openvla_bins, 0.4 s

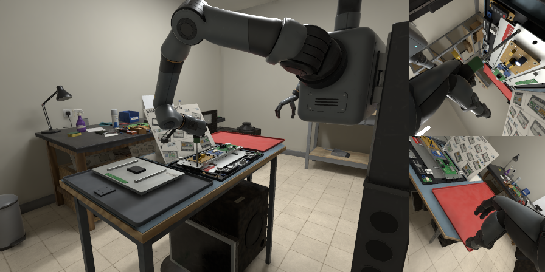R 508 -124 1379, 1 98 21, -98 -4 22, 63, tips 16 7 123, 27 86 125, 6 86 125, -16 86 121. L -25 -26 989, 8 -2 100, -96 -26 7, 30, tips 17 6 124, 24 -40 68, 6 -41 66, -13 -36 59. Base. Camera 370, -1 -98 -22

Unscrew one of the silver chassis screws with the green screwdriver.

128 128 128 128 128 128 165 128 128 128 128 128 128 128 128 128 128 128 128 112 129 127 128 69 116 84 128 128 128 128 128 128 128 128 126 128 126 128 128 128 128
